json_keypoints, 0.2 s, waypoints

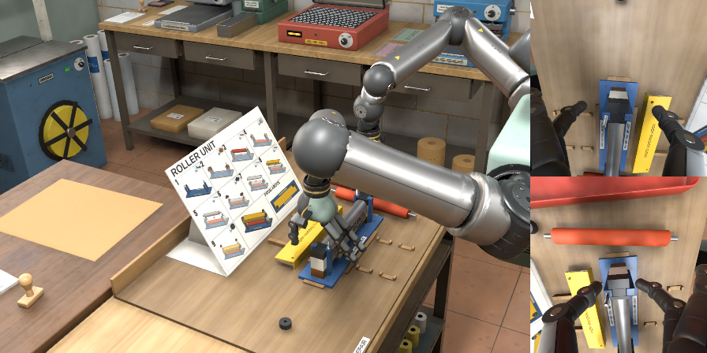R 487 -146 970, 0 0 -100, -100 0 0, 48, tips 0 -33 145, 23 102 129, 0 32 146, -23 102 129. L 487 148 970, 0 0 -100, 100 0 0, 96, tips 0 59 146, 23 -103 129, 0 -54 147, -23 -103 129. Base. Camera -54 1201 1825, 47 -73 -49, -86 -51 -5
{"right": {"points": [487.5, -146.7, 1089.7, 521.1, -146.4, 969.6, 453.4, -146.2, 969.8], "thumb": [0.0, -33.3, 144.6], "index": [23.0, 102.0, 129.4], "middle": [0.0, 32.1, 146.3], "ring": [-23.0, 102.0, 129.4]}, "left": {"points": [486.6, 147.6, 1089.9, 544.8, 147.9, 970.0, 428.9, 147.8, 969.8], "thumb": [0.0, 59.3, 145.7], "index": [23.0, -103.0, 128.9], "middle": [0.0, -54.3, 146.9], "ring": [-23.0, -102.8, 129.0]}, "base": [0.0, 0.0, 0.000]}

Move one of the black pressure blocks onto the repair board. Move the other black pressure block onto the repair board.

{"right": {"points": [487.9, -146.4, 1083.6, 521.7, -145.8, 963.6, 453.9, -145.6, 963.7], "thumb": [0.0, -33.7, 144.6], "index": [23.0, 102.0, 129.3], "middle": [0.0, 32.4, 146.3], "ring": [-23.0, 102.0, 129.3]}, "left": {"points": [486.4, 147.6, 1082.7, 537.1, 147.8, 962.8, 436.2, 147.7, 962.6], "thumb": [0.0, 52.8, 144.7], "index": [23.0, -102.5, 129.4], "middle": [0.0, -43.3, 146.9], "ring": [-23.0, -102.1, 129.3]}, "base": [0.1, 0.0, 0.000]}
